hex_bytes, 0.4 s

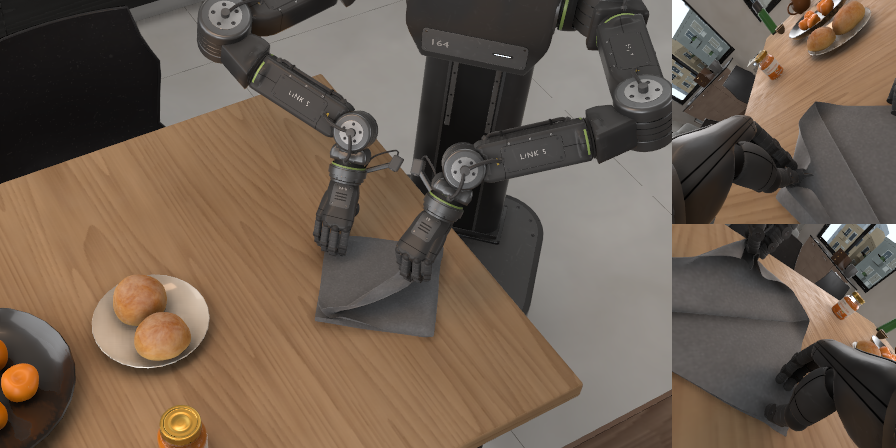R 74 1477 1286, 0 100 0, -27 0 -96, 24, tips 13 21 105, 18 58 105, 3 58 105, -10 58 102, -23 60 92. L 178 1406 1167, -2 100 -3, 63 4 78, 0, tips 12 -32 105, 17 -42 105, 4 -41 106, -11 -38 102, -23 -40 92. Camera 1490, 3 74 67, 100 -4 0

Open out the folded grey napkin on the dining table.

800800800800800800DA77FC8548008007998068007A48018007A58007FC79A803800800800800800800FFF800800800800800800800800800800800800800800800
